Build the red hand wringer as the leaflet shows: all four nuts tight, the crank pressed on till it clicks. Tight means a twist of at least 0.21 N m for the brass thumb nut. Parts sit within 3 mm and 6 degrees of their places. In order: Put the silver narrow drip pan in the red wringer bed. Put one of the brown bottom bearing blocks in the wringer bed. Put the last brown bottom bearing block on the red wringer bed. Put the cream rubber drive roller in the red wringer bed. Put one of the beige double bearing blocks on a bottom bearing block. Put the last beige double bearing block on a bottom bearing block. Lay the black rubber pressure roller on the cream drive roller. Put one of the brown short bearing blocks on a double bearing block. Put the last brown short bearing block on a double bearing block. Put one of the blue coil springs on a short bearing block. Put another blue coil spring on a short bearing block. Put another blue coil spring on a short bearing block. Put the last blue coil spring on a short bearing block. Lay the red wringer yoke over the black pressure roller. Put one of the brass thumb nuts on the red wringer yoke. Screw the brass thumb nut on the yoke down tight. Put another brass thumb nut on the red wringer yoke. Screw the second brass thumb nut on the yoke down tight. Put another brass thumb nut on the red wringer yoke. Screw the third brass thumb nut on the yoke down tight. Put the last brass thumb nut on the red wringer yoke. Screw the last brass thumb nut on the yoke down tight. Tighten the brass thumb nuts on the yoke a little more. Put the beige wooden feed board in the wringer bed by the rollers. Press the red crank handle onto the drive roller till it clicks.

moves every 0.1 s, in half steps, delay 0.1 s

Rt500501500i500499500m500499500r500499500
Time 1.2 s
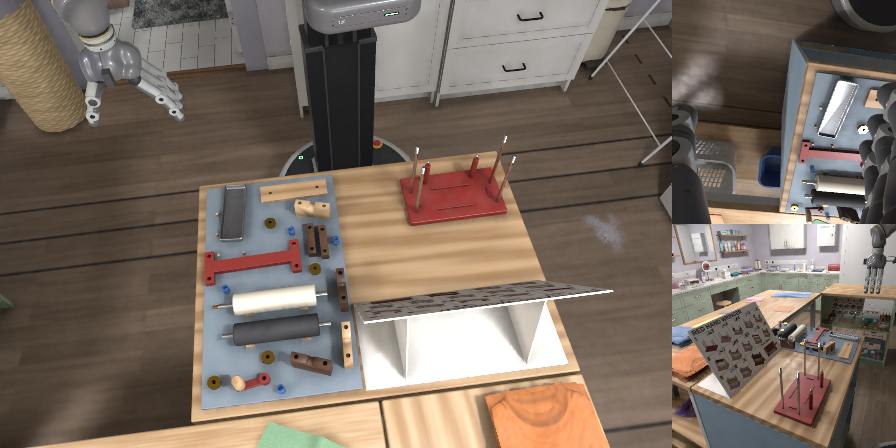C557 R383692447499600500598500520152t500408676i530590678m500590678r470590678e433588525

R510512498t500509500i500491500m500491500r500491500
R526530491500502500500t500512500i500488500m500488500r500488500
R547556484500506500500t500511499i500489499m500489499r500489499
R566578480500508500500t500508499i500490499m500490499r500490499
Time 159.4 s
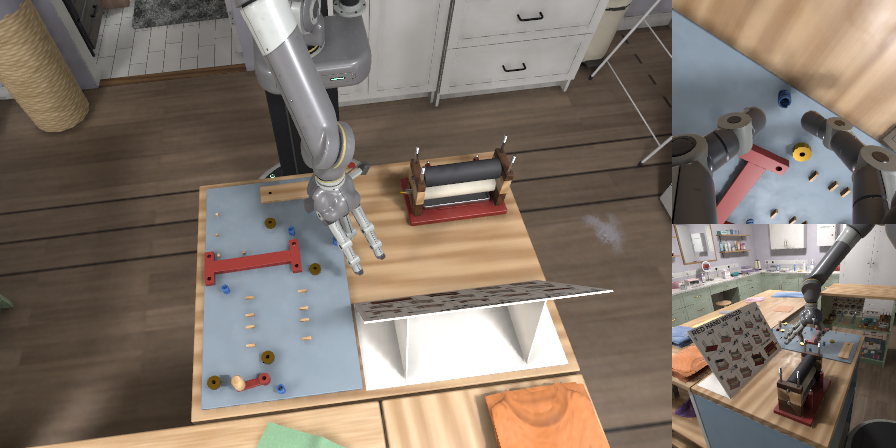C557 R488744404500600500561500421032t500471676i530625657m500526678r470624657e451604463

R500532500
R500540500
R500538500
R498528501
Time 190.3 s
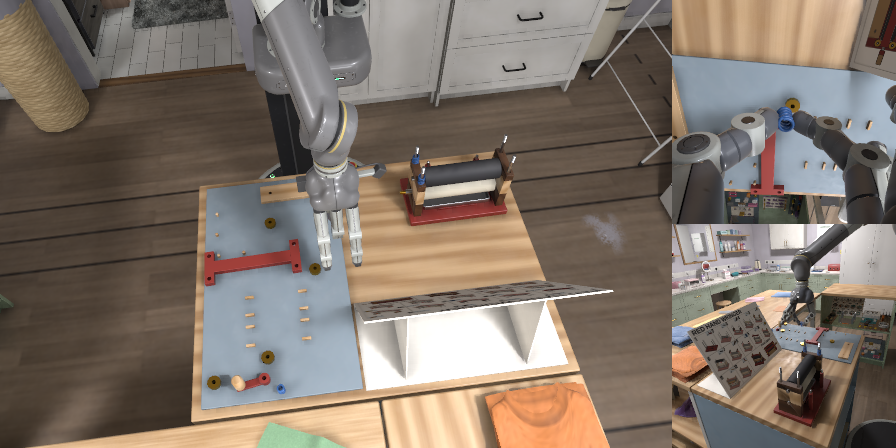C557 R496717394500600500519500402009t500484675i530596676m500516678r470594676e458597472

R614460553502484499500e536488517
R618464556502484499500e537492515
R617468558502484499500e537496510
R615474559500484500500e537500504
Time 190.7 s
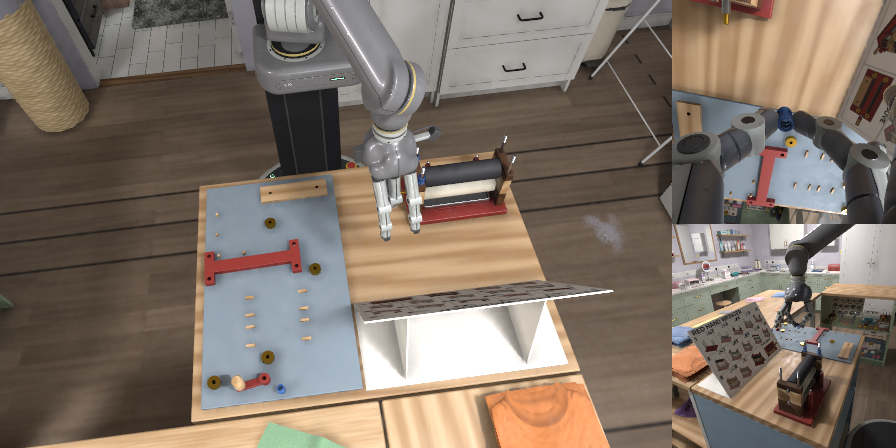C557 R519709405500600500530501404009t500484675i530595676m500516677r470594676e465595475

R611478561500484500500
R608480564502482499500
R606484569501482497500
R606490574499484498500
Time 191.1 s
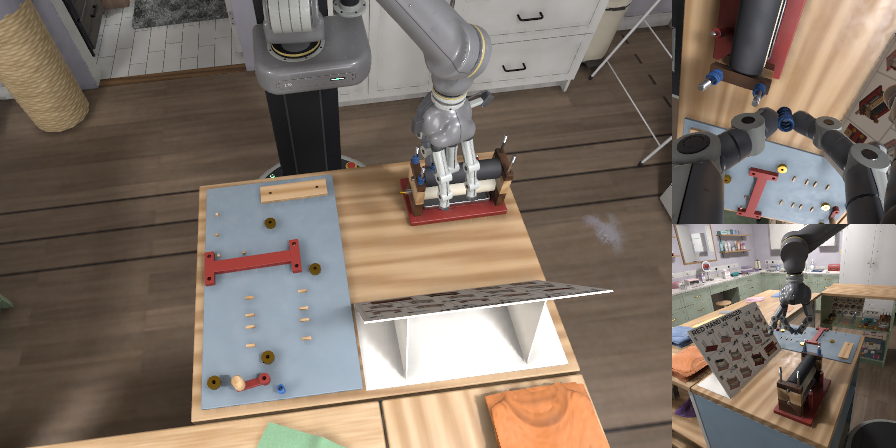C557 R544704418499600501542501409009t500484675i530595676m500516677r470594676e474596475

R607494576500482500500
R609494575500482500500
R602500569502484499500
R591506563501486497500e552526484
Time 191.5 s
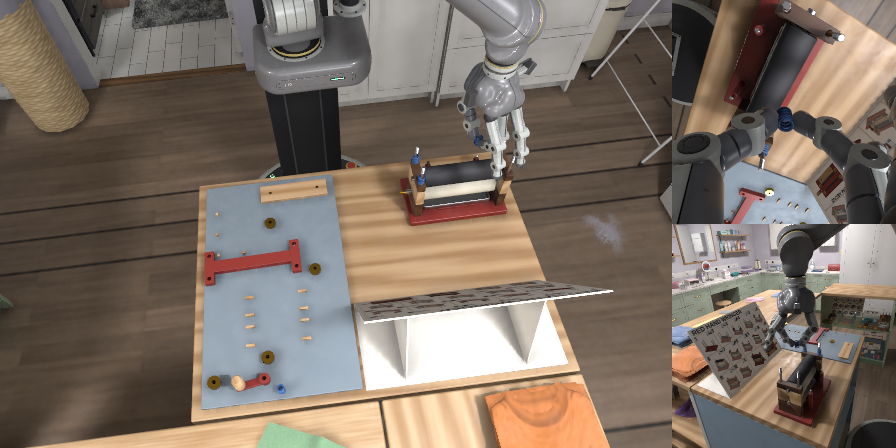C557 R569702434499600500553501416009t500484675i530595676m500516677r470594676e486599474

R569516549499488498500e541524484
R543526529499492498500
R521524513
R506512504
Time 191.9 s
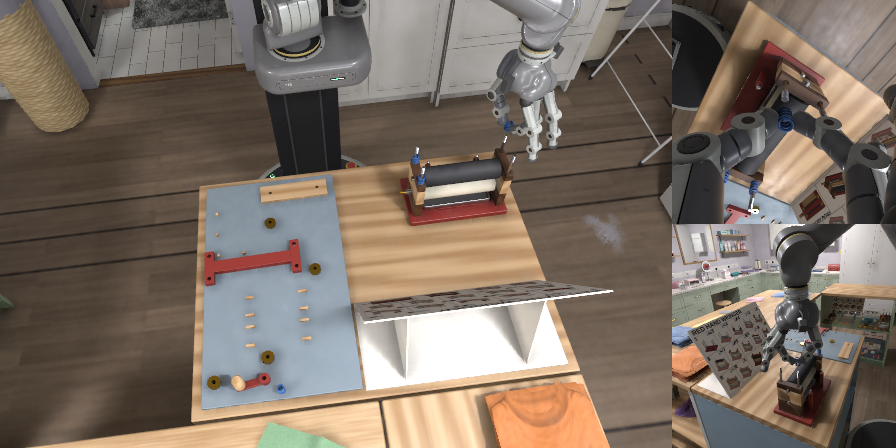C557 R585705445499600500561501421009t500484675i530595676m500516677r470594676e496604470

hold
R498498501
hold
hold
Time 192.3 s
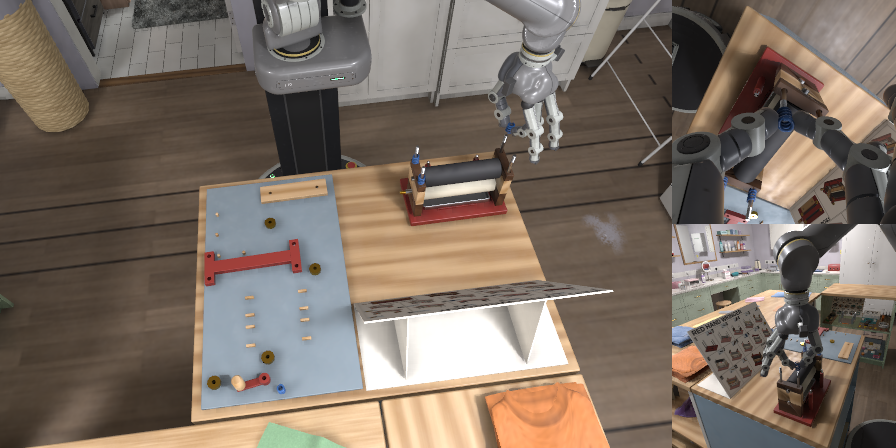C557 R586707445500600500561501421009t500484675i530595676m500516677r470594676e496605470

R497506499499500498500
R496512500497500497500
R497512499
R497508499497500499500
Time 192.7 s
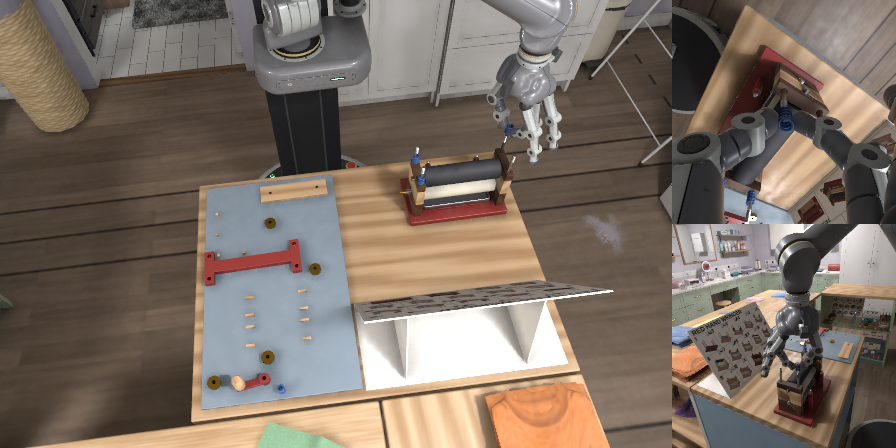C557 R586708445501600499561499421009t500484675i530595676m500516677r470594676e496604470

R499506498
R498506501
R498506501
R500506500
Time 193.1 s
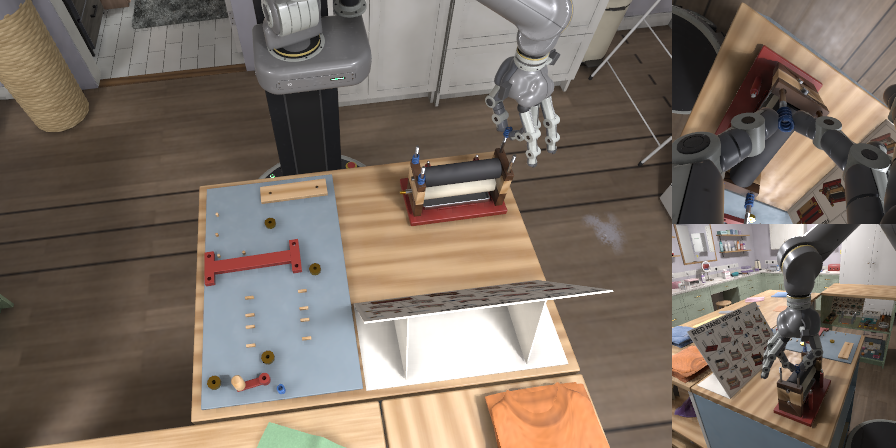C557 R585710445501600498561498421009t500484675i530595676m500516677r470594676e496604470

R500504500
hold
hold
R500508500
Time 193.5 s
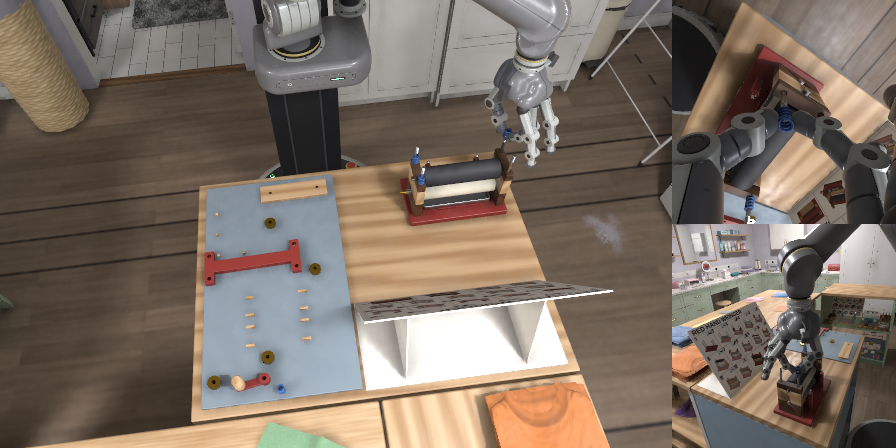C557 R585711445501600498561498421009t500484675i530595676m500516677r470594676e496604470

R500516500
R500516500
R500510500
R500508500
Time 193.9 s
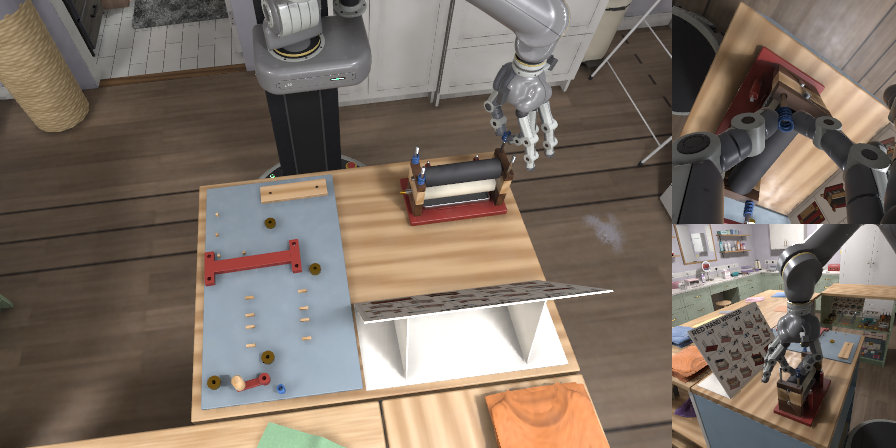C557 R585714445501600498561498421009t500484675i530595676m500516677r470594676e496605469

R500508500
R499510498
R499512498
R499520498t500511495m500483493
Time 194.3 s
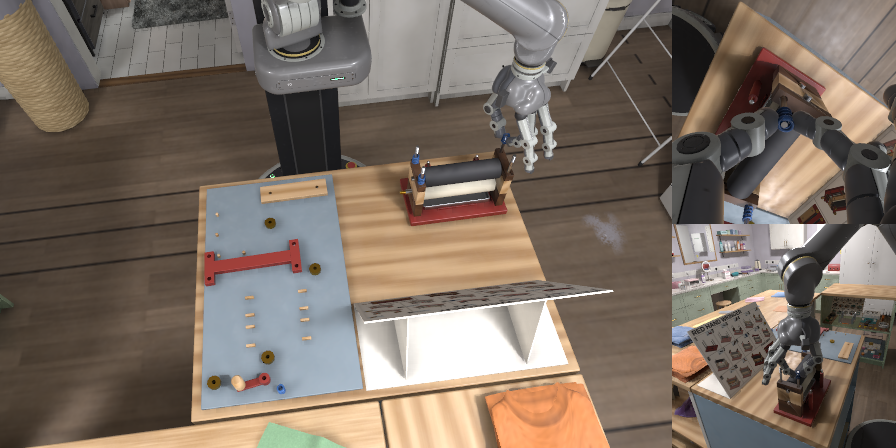C557 R585716445501600498561498421009t500484675i530595676m500516677r470594676e497606469

R499528498t500512495
R499530498m500482493
R500524500
R500516500
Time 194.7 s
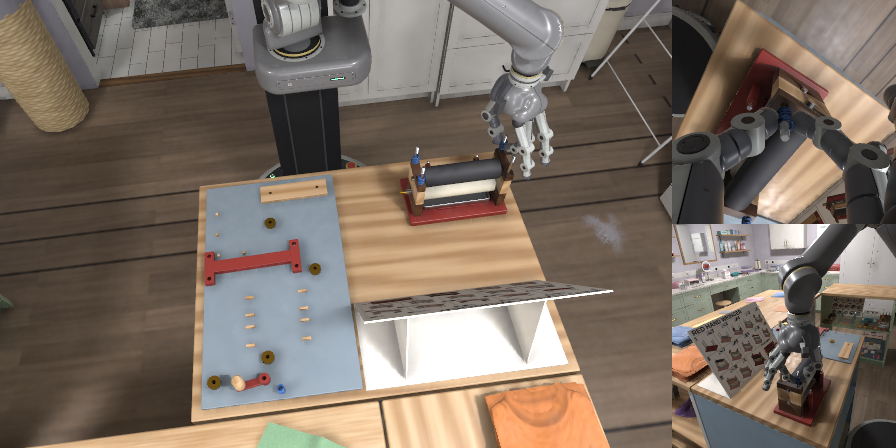C557 R585722445501600498561498421009t500484675i530595676m500516677r470594676e499608467

R499510498
hold
R499502498
Rm500484493
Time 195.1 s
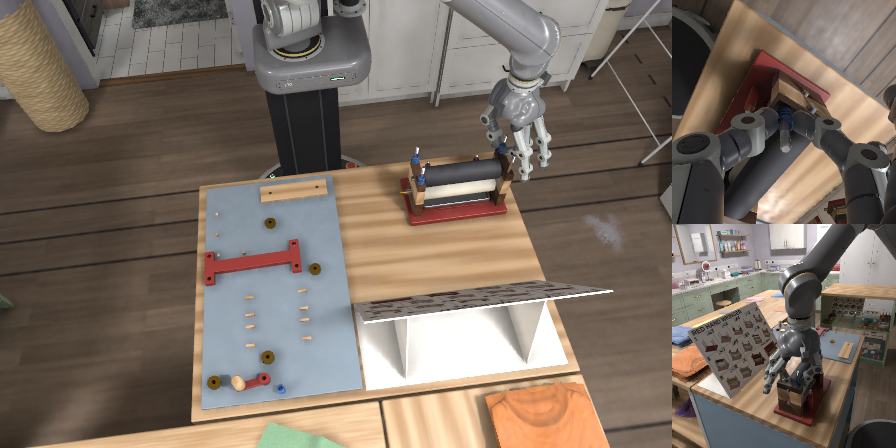C557 R585724445501600498561498421009t500483675i530595676m500516677r470594676e499608466

hold
Rt500508497m500488495
Rt500503499m500496499
Rt500499500m500501500
Rt500498500m500502500
Rt500497500m500503500
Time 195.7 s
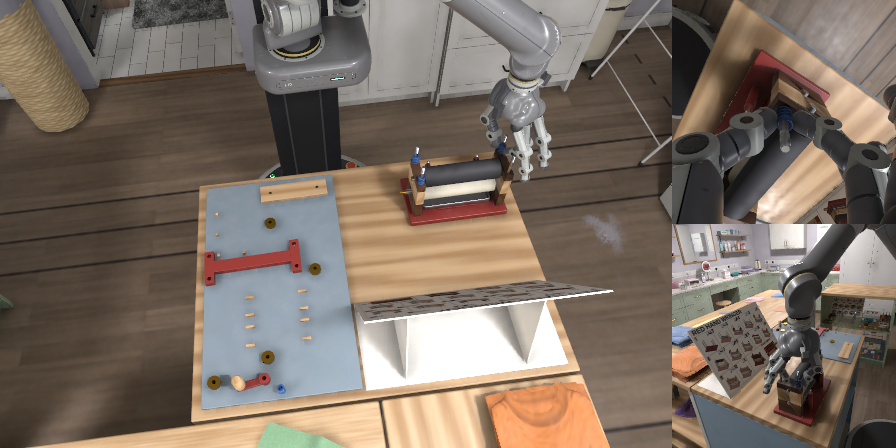C557 R585724445501600498561498421012t500482676i530595676m500517678r470594676e499608466

Rt500496500m500504500
R501500502t500493500i500514492m500505500r500514493
Rt500495500i500517491r500520489
Ri500520488
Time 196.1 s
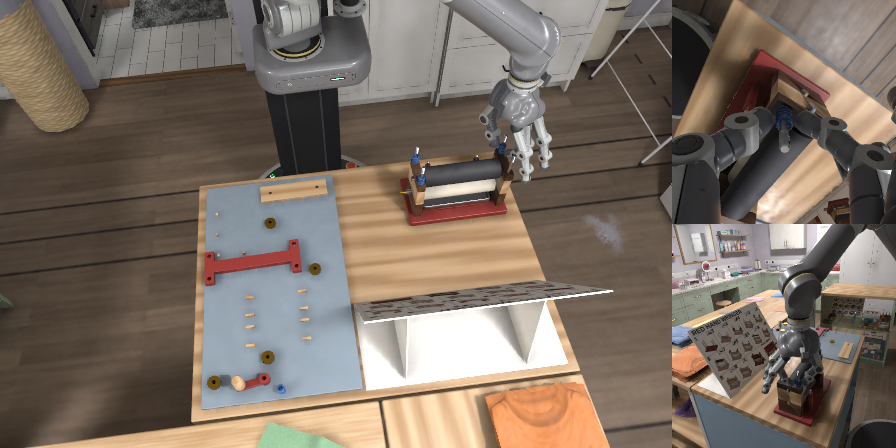C557 R585724445501600498561498421022t500477676i530602673m500522678r470601673e499609466

Ri500516489r500514490
Ri500512490r500511492
Ri500508493r500509493
Rr500506495
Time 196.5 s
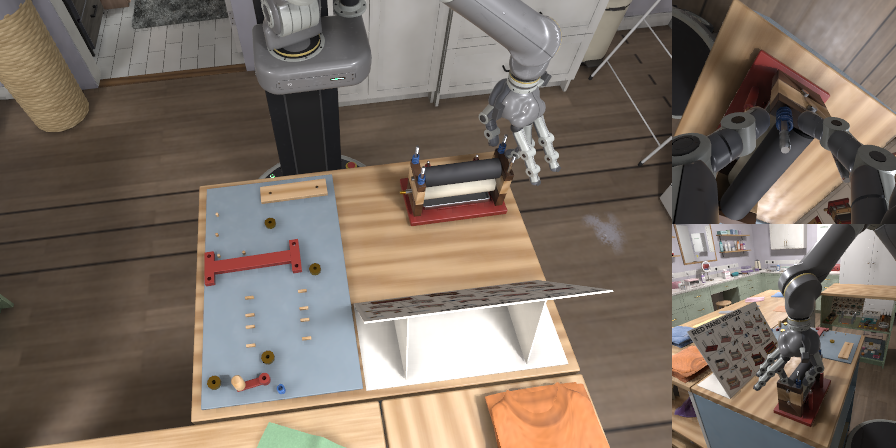C557 R585724445501600498561498421025t500475676i530621660m500523678r470620661e499609466

hold
hold
R500488500r500501499
R500474500
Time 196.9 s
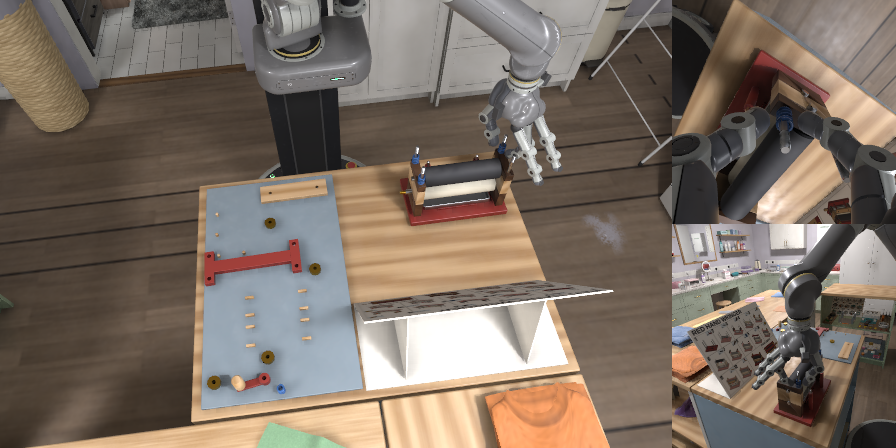C557 R585724445501600498561498421025t500475676i530624657m500523678r470624657e499609466

R498458501
R498450501
R500456500
R499468498
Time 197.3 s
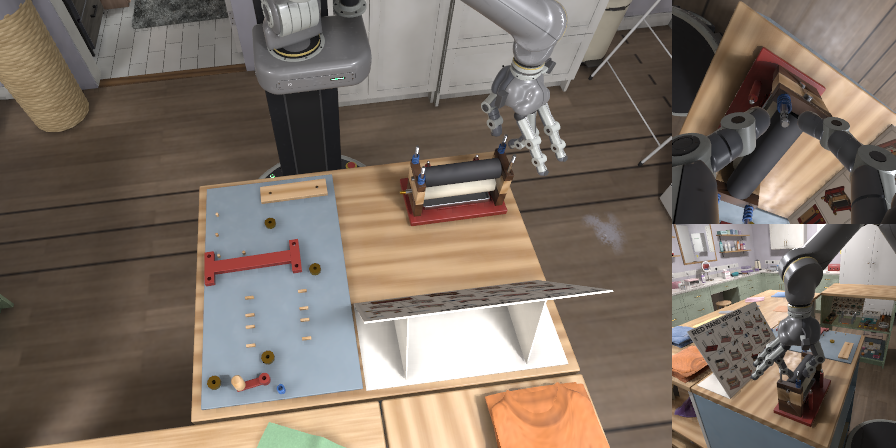C557 R585714445502600498561497421025t500475676i530624657m500523678r470624657e497605469

R499482498
hold
hold
hold
hold
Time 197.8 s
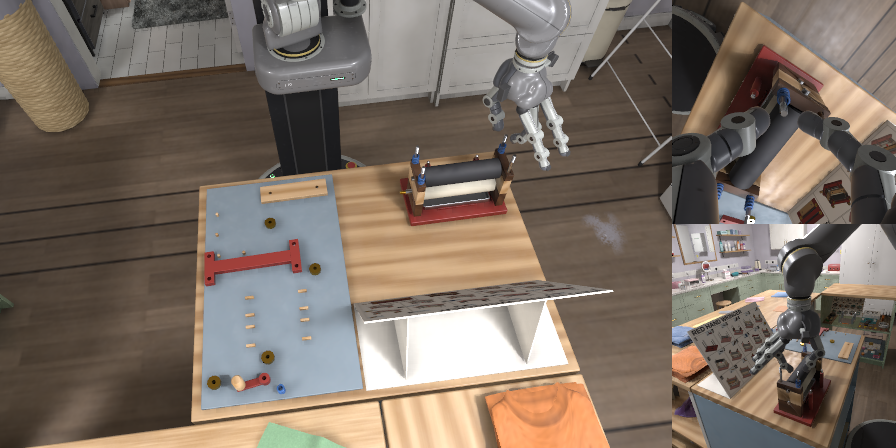C557 R585711445501600498561498421025t500475676i530624657m500523678r470624657e496604470

R491482493500504500500t500496500m500504500
R476466484499508498500
R450464465498516496500t500497500
R424474446498524494500e438470518
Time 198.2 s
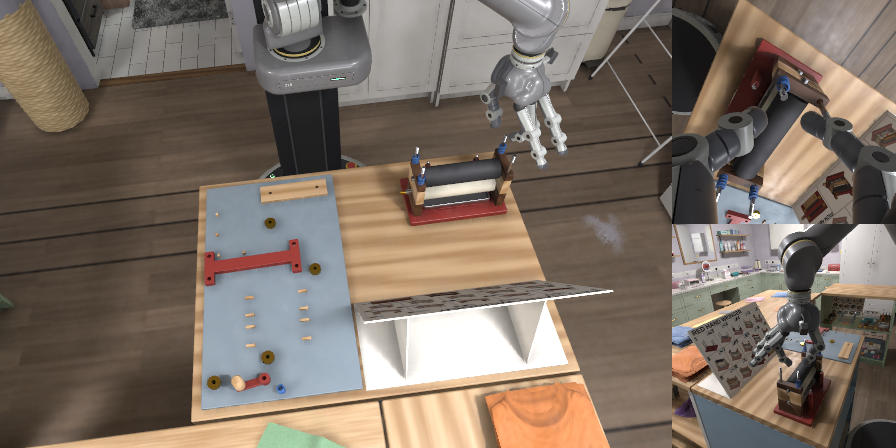C557 R581706442502600498557497418031t500472676i530624657m500526678r470624657e493602472

R405486432499532492500e430470519
R396496425498534490500
R395500423498534490500
R396500425499536492500
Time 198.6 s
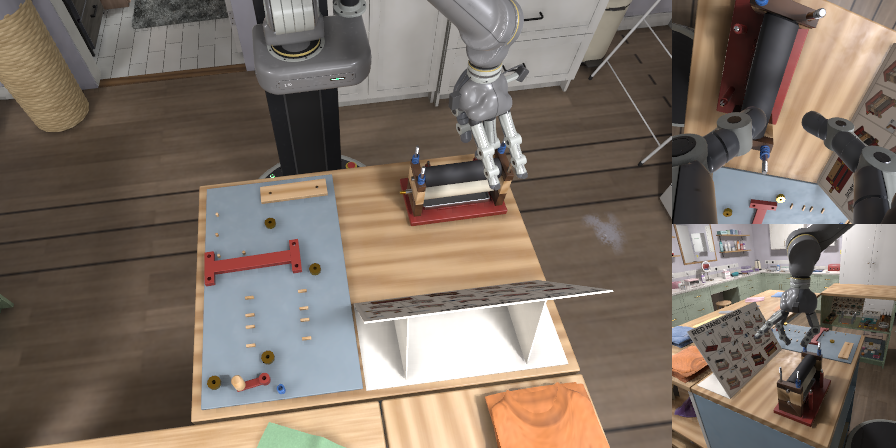C557 R560704427508600494536492407032t500471676i530624657m500527678r470624657e479595478

R397502423499536492500
R397502423499534492500
R399502422500534489500
R401506418500534489500
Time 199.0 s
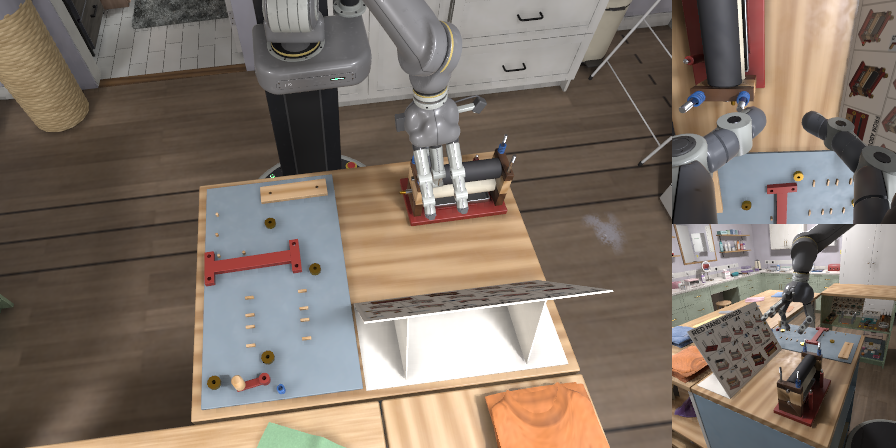C557 R536704410513599490508489401032t500471676i530624657m500527678r470624657e469592483

R402510416500532491500e463508481
R407514416500530491500e461514471
R412520412500526491500
R417526409500524491500
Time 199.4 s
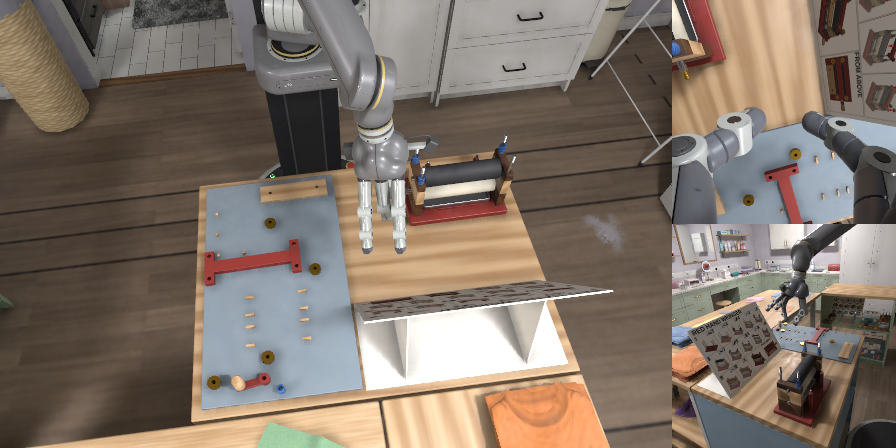C557 R515707392518597487483490402032t500471676i530624657m500527678r470624657e461593479

R421530403499524494500
R424532400499522494500
R428536398499518494500
R429542398499518494500
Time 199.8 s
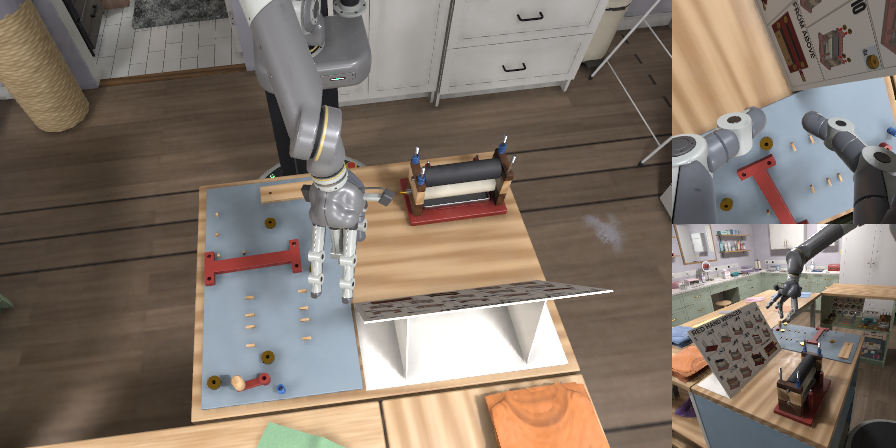C557 R497714371522596485466493406032t500471676i530624657m500527678r470624657e453601467

R433546400499518494500
R433548400499516494500
R435546400499516494500e470578435
R434544398499516494500
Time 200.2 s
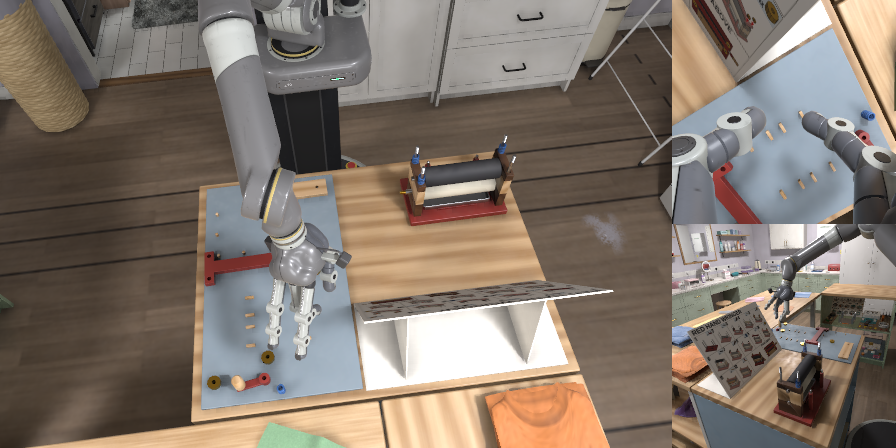C557 R481724349524596483454496411032t500471676i530624657m500527678r470624657e447616451

R435544400499516494500
R439544404498516494500
R450544415498514494500
R460544428498510496500
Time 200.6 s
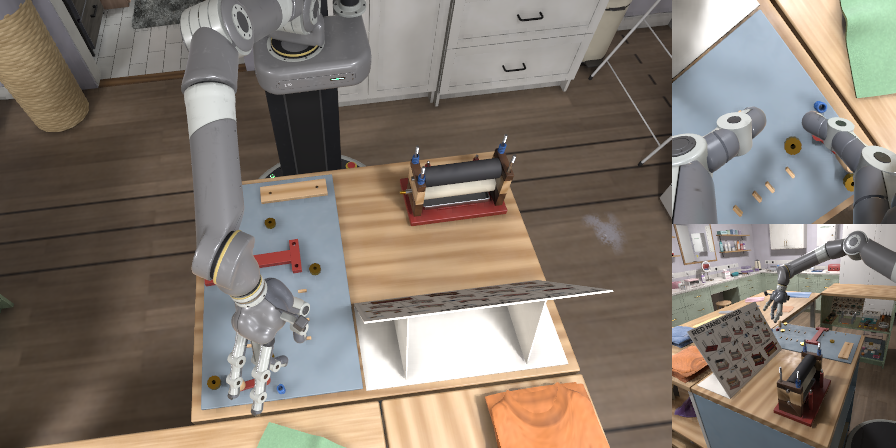C557 R466734328527595481444500417032t500471676i530624657m500527678r470624657e442637437

R472544447499508498500
R484544468499506498500
R495532485
R499512494
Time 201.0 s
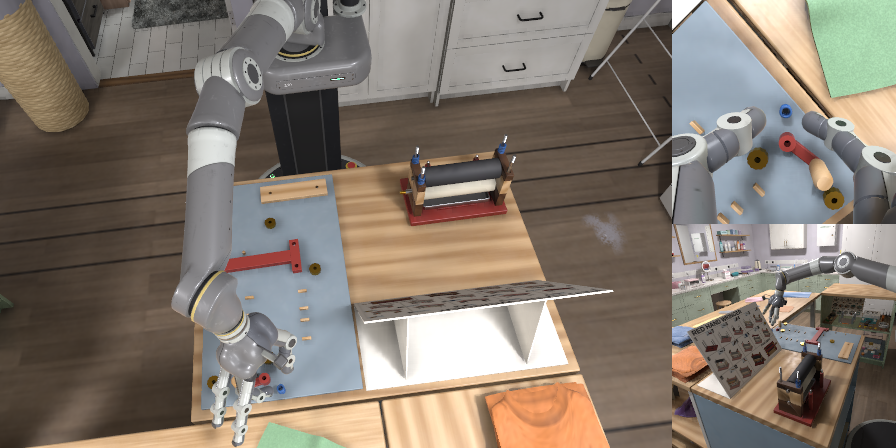C557 R460744318528594481440502420032t500471676i530624657m500527678r470624657e444657429

hold
hold
R500502500
R500518500498500501500
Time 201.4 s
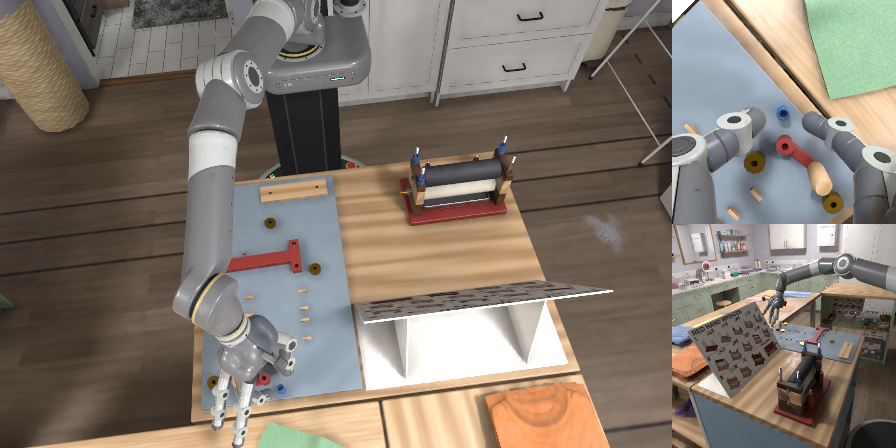C557 R460744317528594480440501420032t500471676i530624657m500527678r470624657e444659428

R500534500
R501542502
R501540502
R501530502
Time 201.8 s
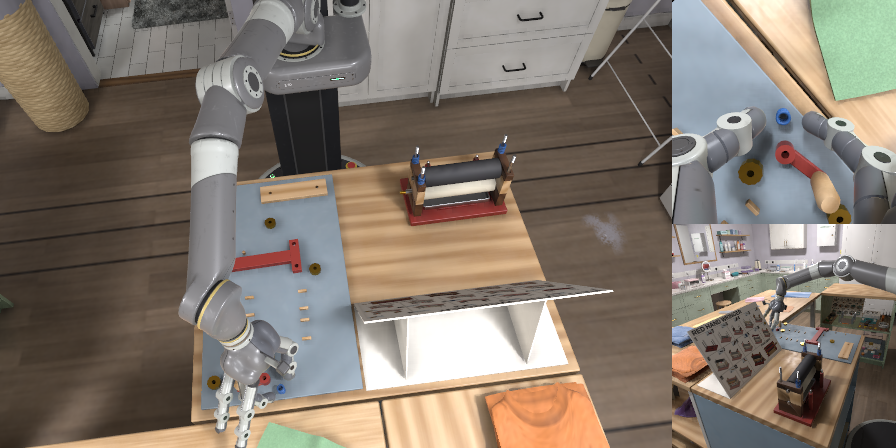C557 R460752318527594480440500420032t500471676i530624657m500527678r470624657e444661428

R498518501
R500510500
R500506500
hold
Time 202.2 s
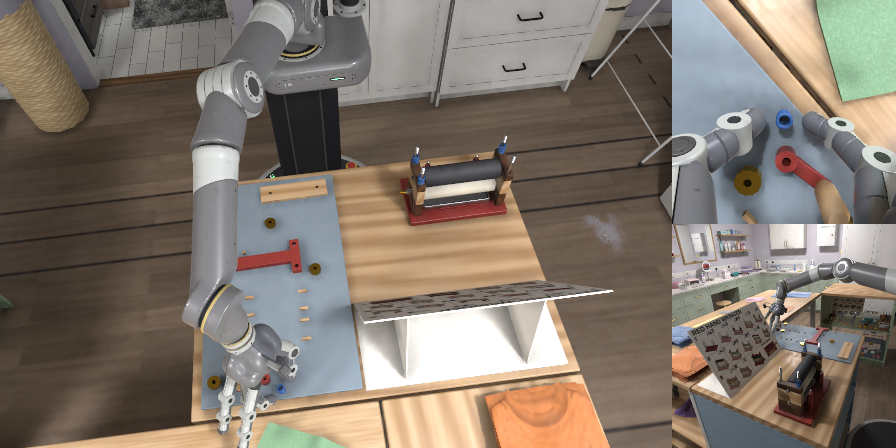C557 R460756318527594479440500420032t500471676i530624657m500527678r470624657e443663427

hold
R500500500
hold
Rt500504500m500497500
Rt500512500m500489500
Rt500511500
Rt500503499m500496499r500500501
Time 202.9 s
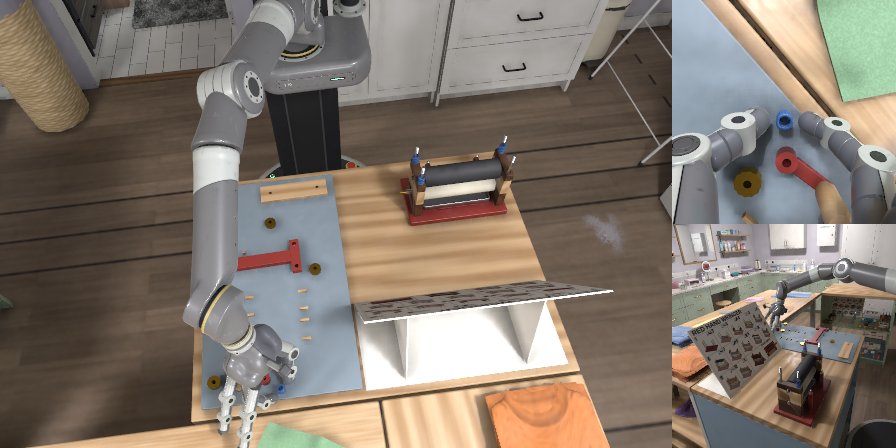C557 R460756318527594479440500420021t500477676i530624657m500521678r470624657e443663427

Rt500511496i500496504m500485494r500497503
Rt500519492i500493506m500473488r500493506
Rt500524489i500493506m500467483r500493506
Ri500492506r500492506
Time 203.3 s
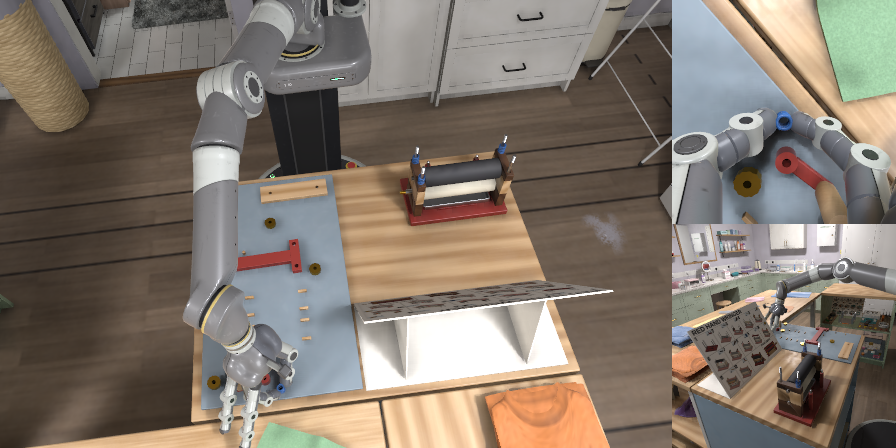C557 R460756318527594479440500420009t500483675i530620661m500515676r470620661e443663427

Ri500492506m500468483r500492506
Ri500492506r500492506
Ri500492505r500492505
Ri500492505r500492505
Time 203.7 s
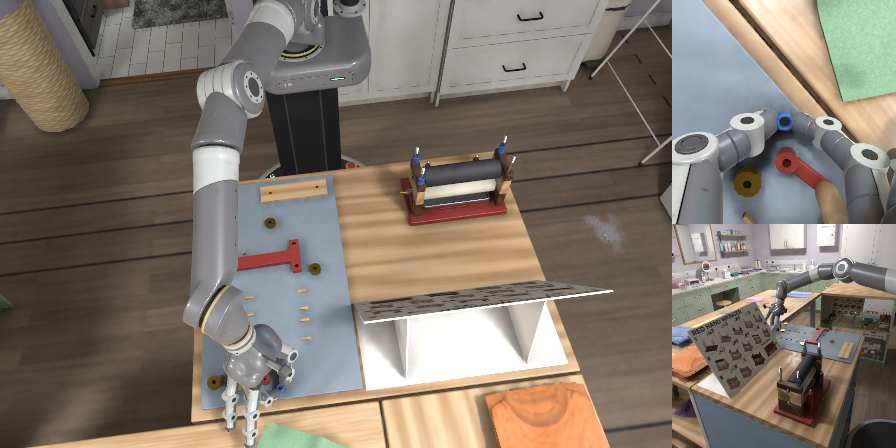C557 R460756318527594479440500420008t500483675i530611668m500515676r470611668e443663427

Ri500494504r500492505
R500496500i500493504r500492505
R501480502i500496502r500493504
R505462507
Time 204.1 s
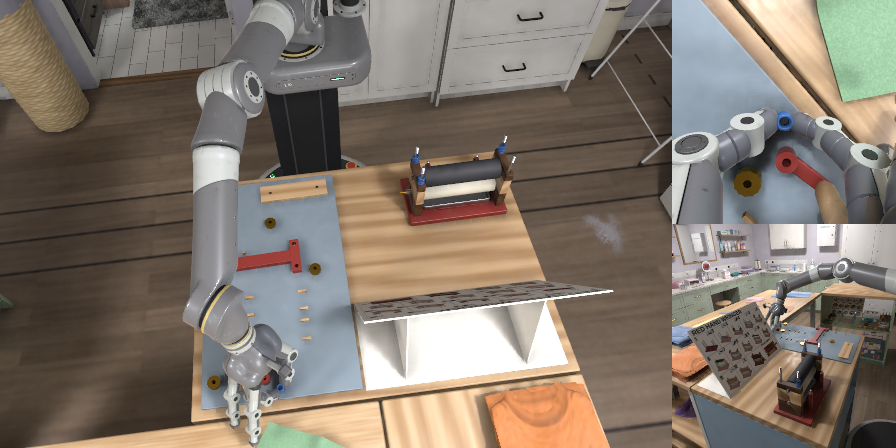C557 R460755318527594479440500420008t500483675i530602674m500515676r470601674e444663427

R517450525i500498501
R536450548
R548454564e484402539
R554458575e489404546
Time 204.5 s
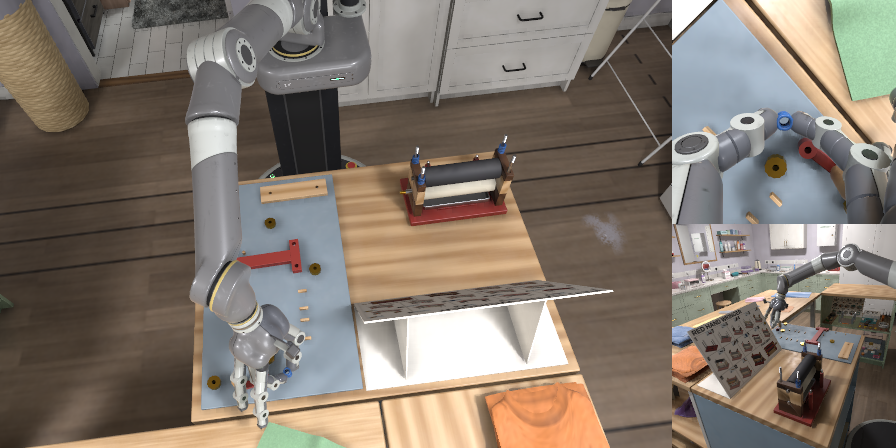C557 R466745325527594479439500420008t500483674i530599675m500515676r470598675e442649431

R559460581e504406549
R569462590
R574462596
R573460597
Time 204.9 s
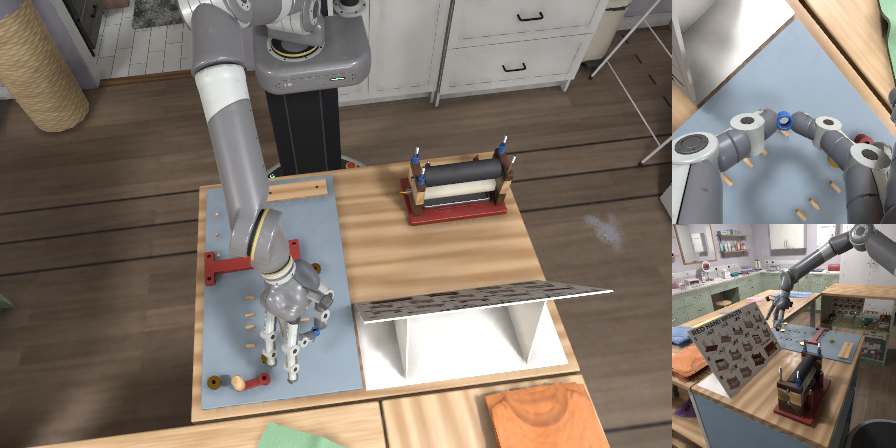C557 R480736343527594478439499421008t500484674i530599675m500515676r470598675e443627442

R570458596502500499500
R570456596
R573456597
R572460602
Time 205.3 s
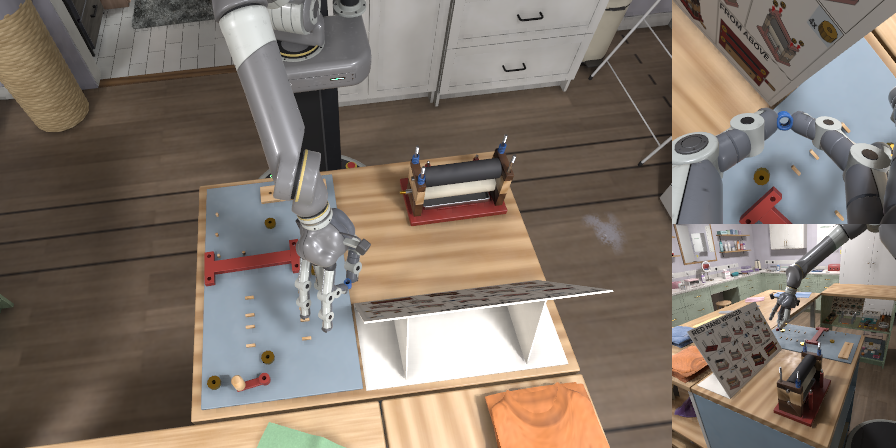C557 R497727365527594478439499421008t500484674i530599675m500515676r470598675e449610456

R573464599
R577466593
R584466588
R589466584
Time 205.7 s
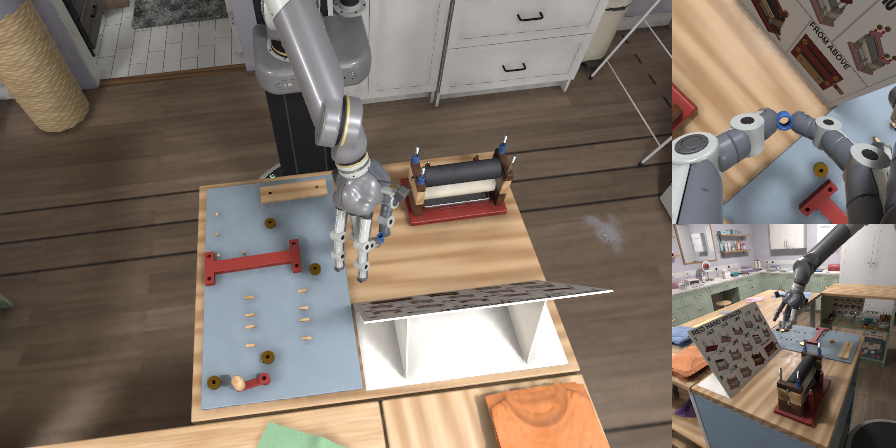C557 R517718388527594478439499421008t500484674i530599675m500515676r470598675e461595475

R593466584
R597468582e533480547
R599472577e530486535
R599476568
